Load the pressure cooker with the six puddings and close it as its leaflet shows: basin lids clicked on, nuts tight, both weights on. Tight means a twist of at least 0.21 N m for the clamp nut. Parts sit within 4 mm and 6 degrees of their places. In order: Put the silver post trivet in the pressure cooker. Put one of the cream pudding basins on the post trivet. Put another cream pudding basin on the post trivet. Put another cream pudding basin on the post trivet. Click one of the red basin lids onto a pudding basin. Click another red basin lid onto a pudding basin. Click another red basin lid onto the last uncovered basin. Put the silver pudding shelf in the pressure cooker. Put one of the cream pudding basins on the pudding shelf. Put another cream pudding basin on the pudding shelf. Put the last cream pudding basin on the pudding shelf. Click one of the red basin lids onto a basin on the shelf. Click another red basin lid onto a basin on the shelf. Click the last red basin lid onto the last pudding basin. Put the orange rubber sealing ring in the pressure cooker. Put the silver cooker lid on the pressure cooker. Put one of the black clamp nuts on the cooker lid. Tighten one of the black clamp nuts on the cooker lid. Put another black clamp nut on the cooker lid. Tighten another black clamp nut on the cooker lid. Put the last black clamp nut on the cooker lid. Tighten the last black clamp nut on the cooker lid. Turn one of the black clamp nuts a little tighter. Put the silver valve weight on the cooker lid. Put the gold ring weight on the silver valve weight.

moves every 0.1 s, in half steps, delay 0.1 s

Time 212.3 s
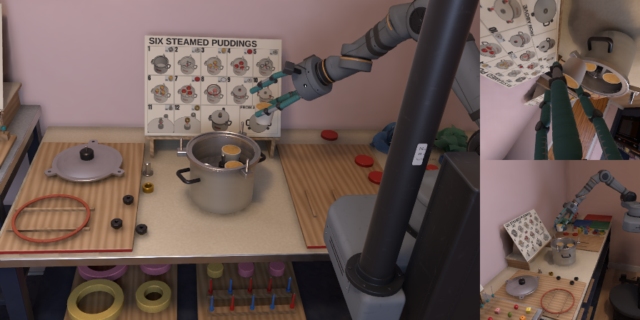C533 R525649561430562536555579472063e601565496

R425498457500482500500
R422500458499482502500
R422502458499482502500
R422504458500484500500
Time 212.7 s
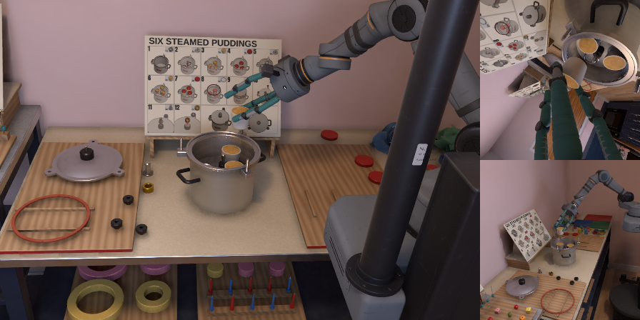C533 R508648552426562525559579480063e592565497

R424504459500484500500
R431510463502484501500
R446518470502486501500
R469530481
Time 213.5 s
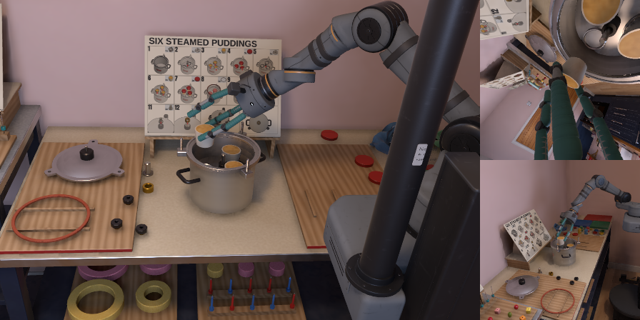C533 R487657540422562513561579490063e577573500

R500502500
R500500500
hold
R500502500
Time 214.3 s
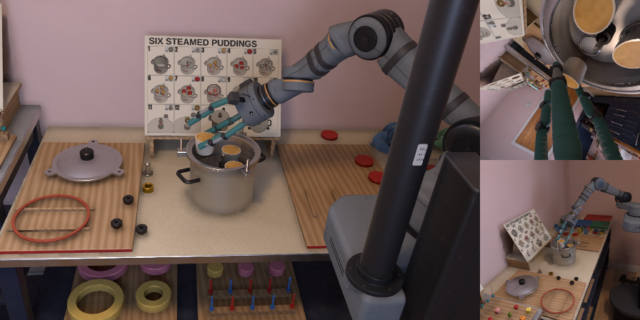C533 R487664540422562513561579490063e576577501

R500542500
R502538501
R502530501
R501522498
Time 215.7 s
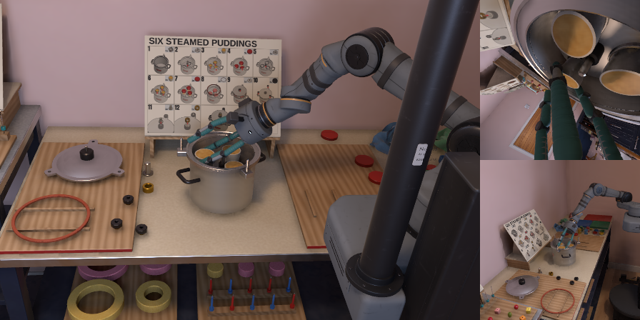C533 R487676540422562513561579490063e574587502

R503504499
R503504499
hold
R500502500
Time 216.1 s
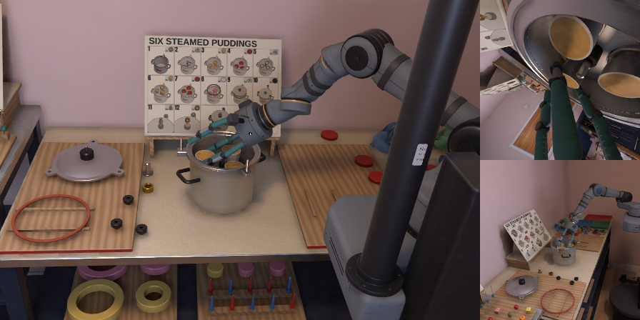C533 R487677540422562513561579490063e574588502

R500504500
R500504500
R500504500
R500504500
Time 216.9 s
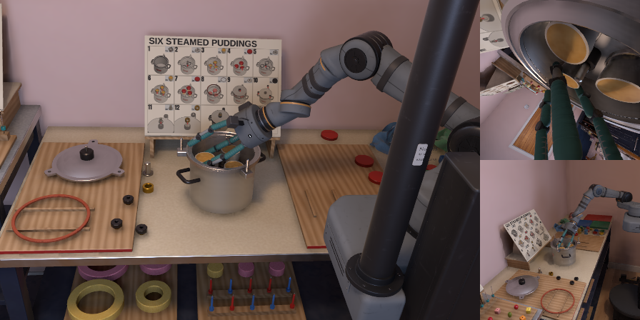C533 R487679540422562513561579490063e574589503

R502504501
R502506501
R500500500
hold
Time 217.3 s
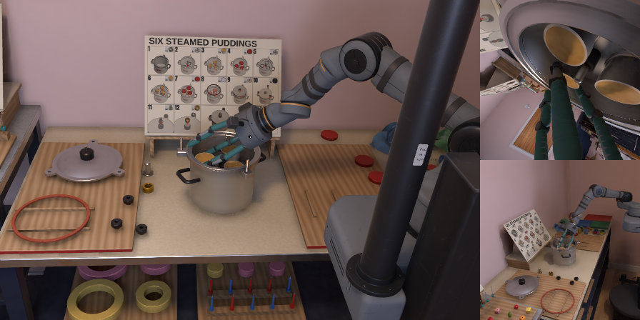C533 R487679540422561513561579490063e574590503

hold
hold
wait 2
R500500500500500500514
R500500500500500500505
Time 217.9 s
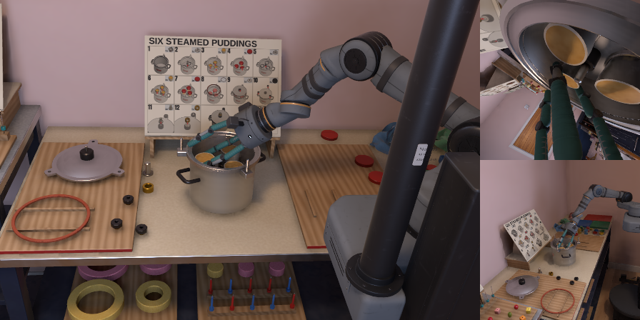C533 R487679540422562513561579490063e574590503

hold
hold
hold
hold
R502488501
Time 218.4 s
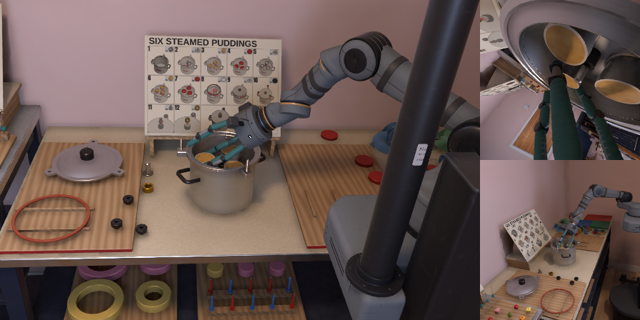C533 R487679540422562513561579490068e574590503

R502474501
R500464500
R500458500
R500456500
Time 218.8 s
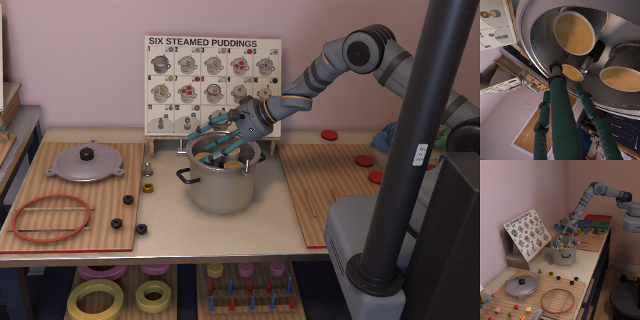C533 R487672540422561514561579490068e574586502

R499458497
R499474497
hold
hold
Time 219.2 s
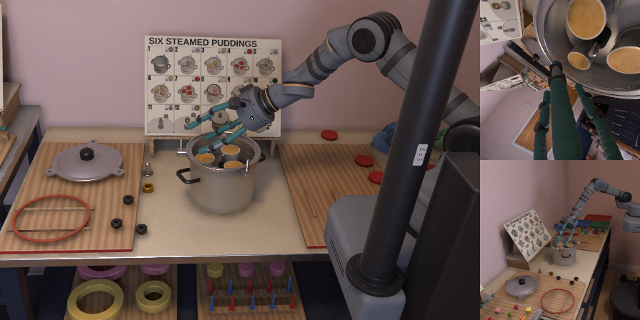C533 R487665540422562514561579490068e575578501

hold
hold
R500482500
R501464503500500500515
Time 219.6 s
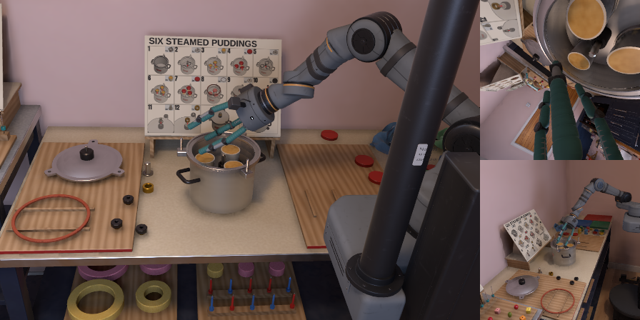C533 R487665540422562513561579490068e575579501

R510446507500502500500
R524440514500506500500
R553460528500514500500e544468486
R576486541500520500500
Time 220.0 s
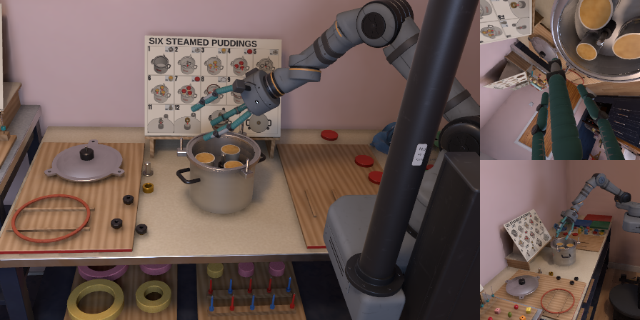C533 R491654542423561517560579488082e579570499

R586496548502522501500
R587498550502522501500
R586500548500522500500
R585504545500524500500e549502490
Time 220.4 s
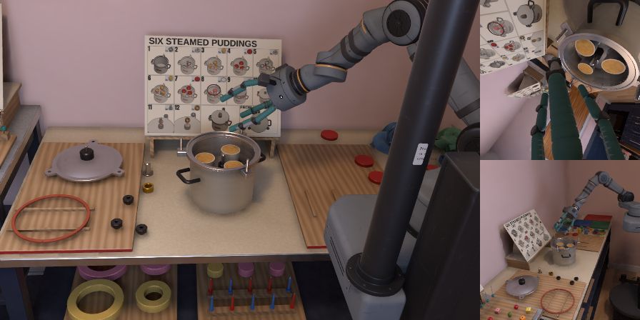C533 R510653553426561530557579479083e591568497

R584506547502524501500
R583506549502526501500
R580512551502528501500
R579518553502530501500
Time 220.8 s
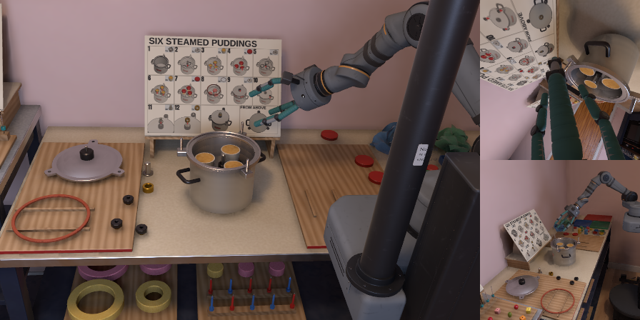C533 R529654563433560544551580469083e601568495

R581520554502532501500
R580520556502532501500
R580522556502532501500e525546485
R579524558502534501500
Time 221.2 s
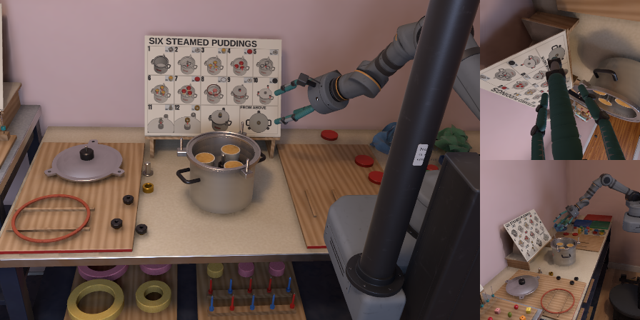C533 R547659575445559559542581458083e607573493

R579522553504534502500
R576526554504532502500
R578524555502532501500
R580522551502532501500e518574482
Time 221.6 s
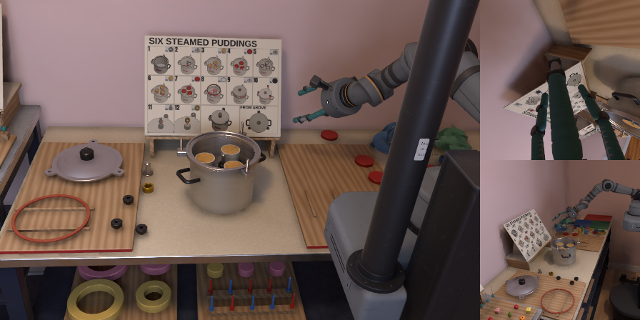C533 R564664587461557572529582451083e612585491

R561518538502524501500e514572480
R539512525502516501500
R532506522504514502500
R534512521503516499500
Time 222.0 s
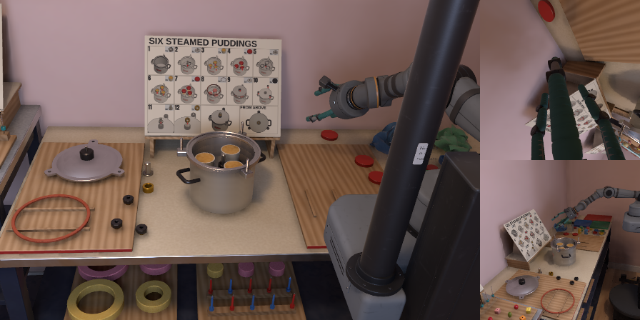C533 R576668595472557577520582447083e615599488

R534512525503518499500e501602480
R554524539503526499500
R499496502500500500500
hold
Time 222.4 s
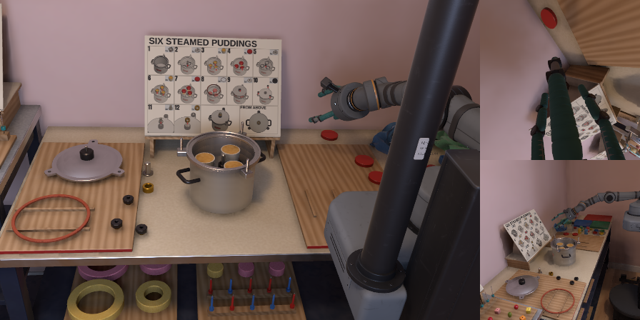C533 R578669596475557578518582446083e615609485

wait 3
R500500500
R500500500500500500500
hold
R501502503
R502506514500504500500
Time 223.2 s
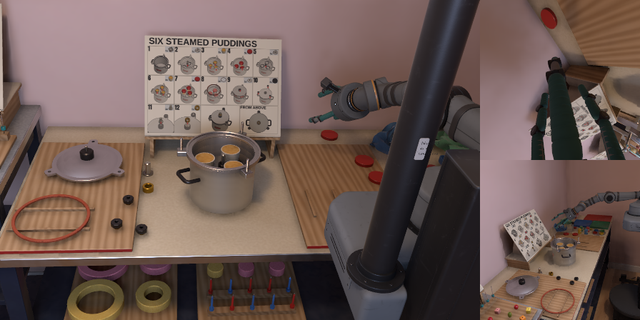C533 R578669596475557578518582446083e615609485

R503512526500506500500
R505516531500506500500
R504516533502506501500
R505514531502508501500
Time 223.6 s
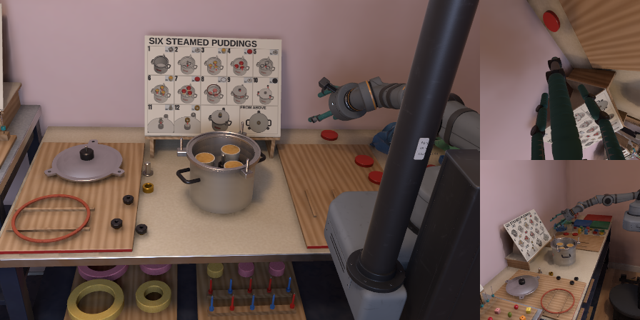C533 R579672602478557579516582445083e615615489

R505512531502508501500
R505512531503506499500
R504512529501506498500
R504506515500504500500
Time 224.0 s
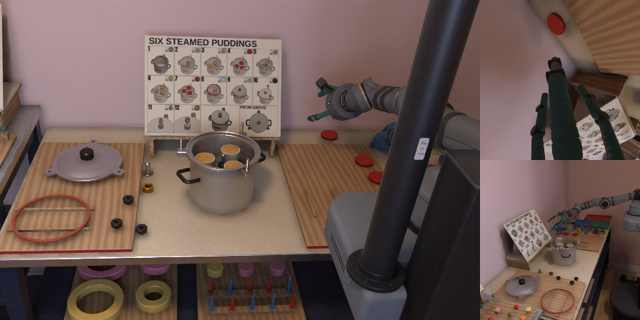C533 R580675609482556581513583445083e614622494

R501502503
hold
hold
R511510510502506501500
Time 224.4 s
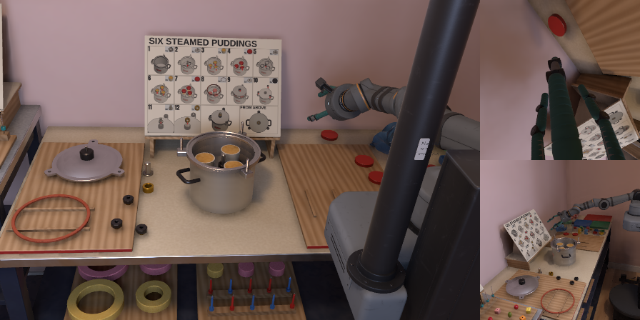C533 R580676610483556581512583445083e614624496

R520522518502512501500e497530512
R529536527502518501500
R534542532503522499500
R535542533503524499500e487532527
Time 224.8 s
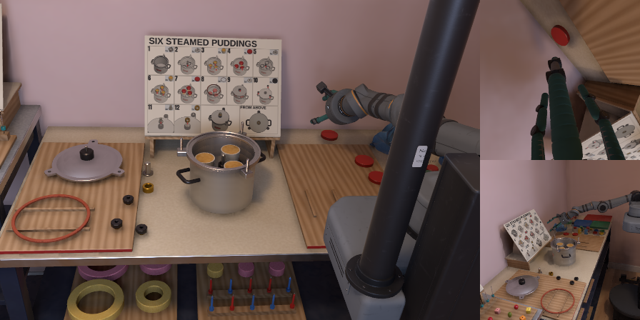C533 R586681615491555583506583445083e614630498

R536542531502522501500
R532540531502522501500e484524532
R529542532503520499500e481524535
R518538533503512499500
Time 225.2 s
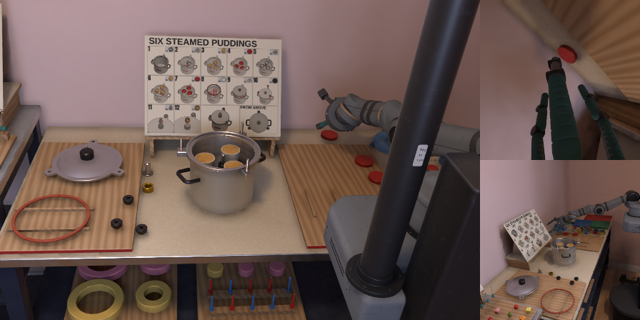C533 R593691622504555584497584446083e611637505

R509534531e489512532
R504526524
R501516516
R501510507
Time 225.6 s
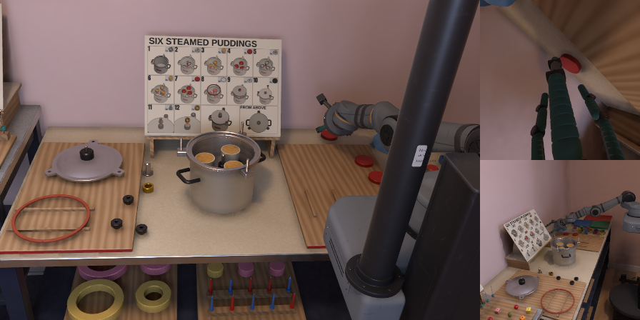C533 R595697628508554584495584446083e609640512

hold
R500500500
hold
R499502502
R500508509
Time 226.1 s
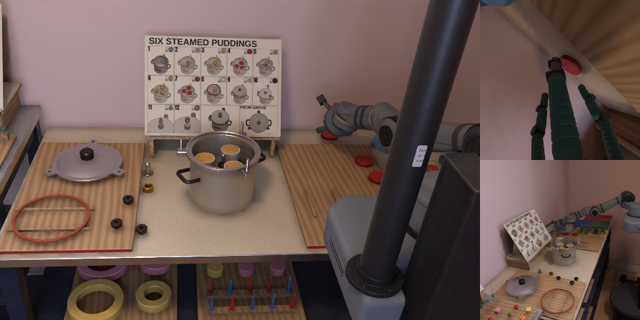C533 R595698629508554584495584446083e608641513

R502514519500500500496
R502518523
R500518522
R500516518
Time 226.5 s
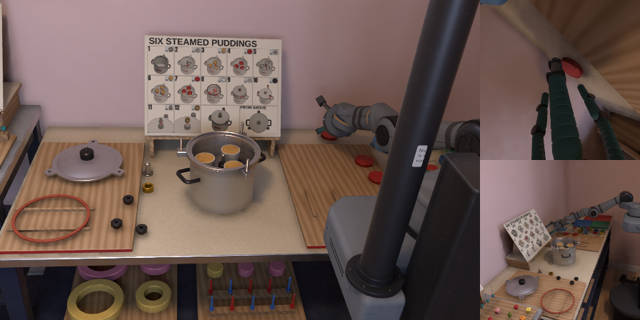C533 R596701632508554584495584446079e607643517

R500516513
R499510506
hold
hold
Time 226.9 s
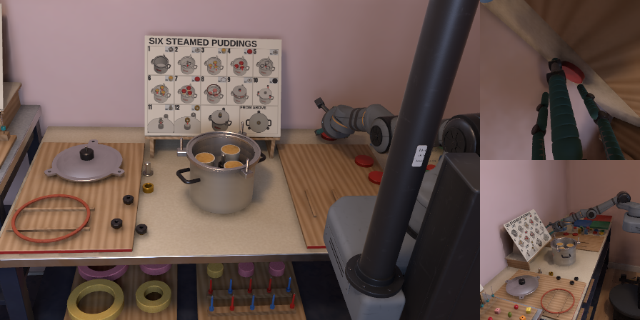C533 R596704635507554584495584446079e605645519

hold
hold
R500502500
R501502498
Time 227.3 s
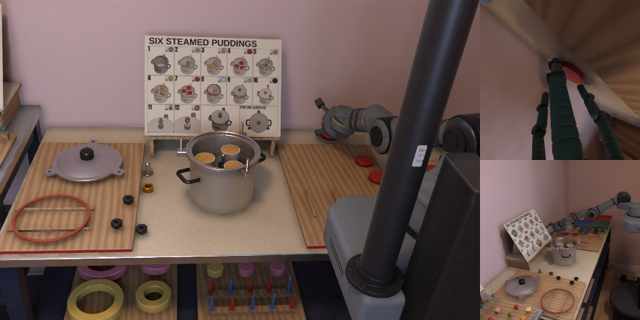C533 R596704635508554584495584446079e605645519

R501502498
R501504498
R500504500
R499504502
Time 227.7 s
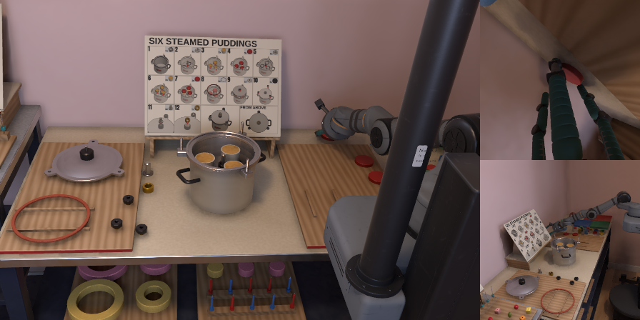C533 R596705635508554584495584446079e605646519

R500500500
hold
hold
hold
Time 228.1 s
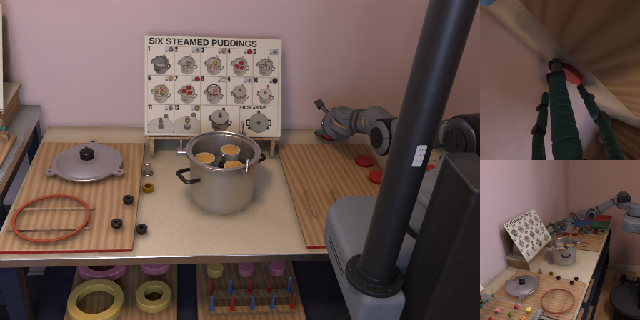C533 R596705634508554584495584446079e605646519

hold
hold
R499502502500500500488
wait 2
R502502501
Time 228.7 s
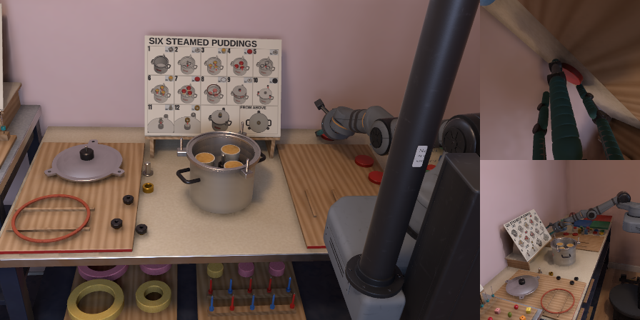C533 R596705635508554584495584446071e605646519

hold
hold
R502502501500500500506
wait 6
R499490497
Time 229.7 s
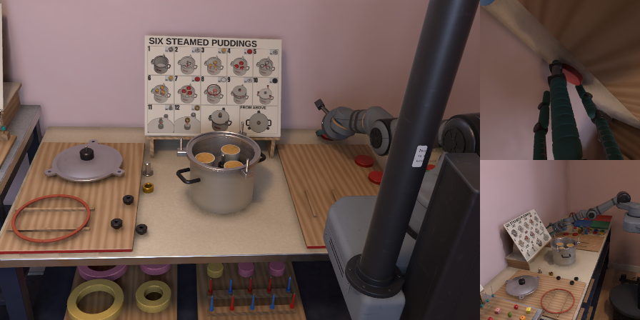C533 R596705635507554584495584447070e605646519

R501478494
R499472493
R500476496
R498486499
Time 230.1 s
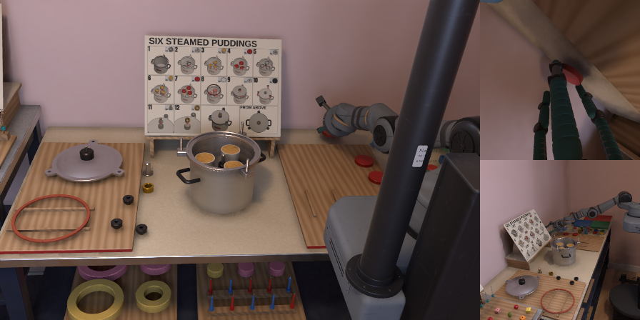C533 R596701633508554584495584447070e606644518

hold
hold
hold
R498482495
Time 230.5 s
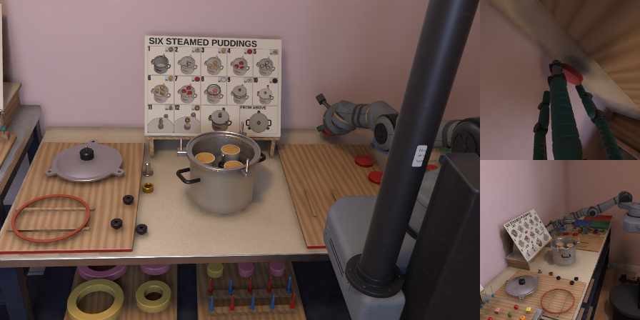C533 R596700633508554584495584446070e607642518

R499464488
R497446483
R492438480
R481434480e496438485
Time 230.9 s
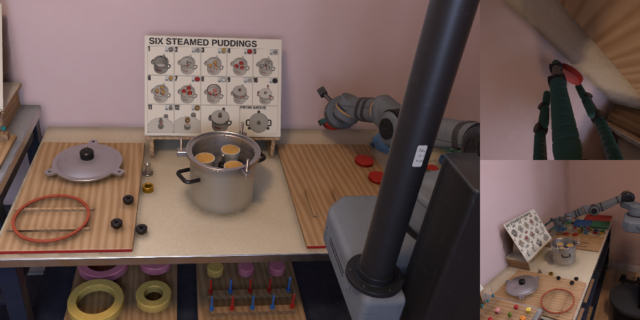C533 R595691631508553584495585447070e608637515

R474436476498500499500
R468436474
R467440471
R466438470
